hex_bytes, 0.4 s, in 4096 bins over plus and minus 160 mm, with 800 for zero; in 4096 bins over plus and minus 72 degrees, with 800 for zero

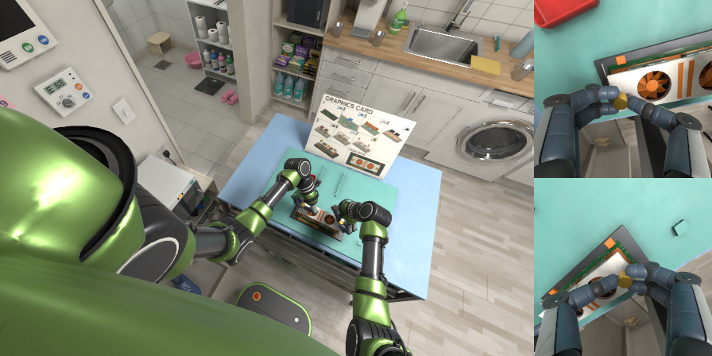R 301 873 321, 0 100 -2, 47 -2 -88, 7, tips 0 -13 128, 12 11 129, -12 12 130. L 155 873 395, 0 100 1, 68 1 -74, 7, tips 0 12 129, 12 -13 130, -12 -11 130. Base. Camera 948, 0 85 53, 100 0 0

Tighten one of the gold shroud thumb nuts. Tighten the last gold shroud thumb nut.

8027FB7FF8047FC886E9980077A83F8008618278008778297F88047FD7FF7FB88BEBA8008A185180078A82D8007A5825800800800
